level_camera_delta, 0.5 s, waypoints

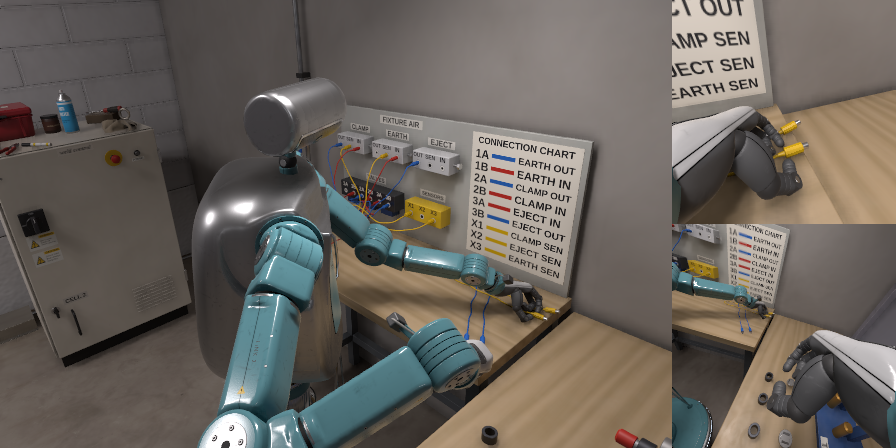R 154 560 593, -20 91 37, 88 0 48, 9, tips 18 30 106, 18 65 108, 6 43 74. L 499 792 1062, 41 79 -46, -76 1 -65, 13, tips 17 -27 106, 17 -67 108, 6 -43 74. Base. Camera 790, -2 41 91, 100 6 0

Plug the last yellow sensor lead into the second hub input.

R500500500500501500501t500500500i499501500m500500500 L501502498500500500495t500495500i501506500m500500500 B500500500
